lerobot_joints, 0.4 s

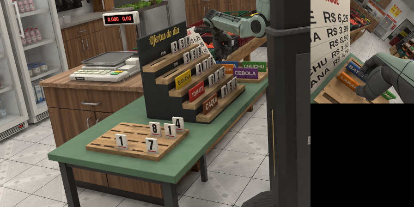R joints -26 8 90 -34 -80 62, 590 131 891, 1 -2 -100, 81 -59 2, 28, tips 19 33 149, 31 80 150, 8 80 150, -13 48 79. Torso joints 787. Base. Camera -1482 641 1391, 95 -6 -32, -10 -99 -13
{"j1.pos": -25.8, "j2.pos": 8.4, "j3.pos": 90.1, "j4.pos": -33.7, "j5.pos": -80.4, "j6.pos": 62.3, "grip.pos": 24, "thumb_x.pos": 19.0, "thumb_y.pos": 32.7, "thumb_z.pos": 148.8, "index_x.pos": 30.9, "index_y.pos": 79.6, "index_z.pos": 150.1, "middle_x.pos": 8.3, "middle_y.pos": 80.0, "middle_z.pos": 150.0, "ring_x.pos": -13.3, "ring_y.pos": 48.4, "ring_z.pos": 79.4, "t1.pos": 786.7, "forward.pos": 0.0, "left.pos": 0.0, "turn_left.pos": 0.0}

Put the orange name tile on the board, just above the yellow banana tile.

{"j1.pos": -25.8, "j2.pos": 9.5, "j3.pos": 85.9, "j4.pos": -35.2, "j5.pos": -78.8, "j6.pos": 66.5, "grip.pos": 24, "thumb_x.pos": 19.1, "thumb_y.pos": 32.5, "thumb_z.pos": 148.8, "index_x.pos": 30.9, "index_y.pos": 79.2, "index_z.pos": 150.2, "middle_x.pos": 8.3, "middle_y.pos": 80.0, "middle_z.pos": 149.9, "ring_x.pos": -13.3, "ring_y.pos": 48.3, "ring_z.pos": 79.5, "t1.pos": 786.7, "forward.pos": 0.1, "left.pos": 0.0, "turn_left.pos": 0.0}
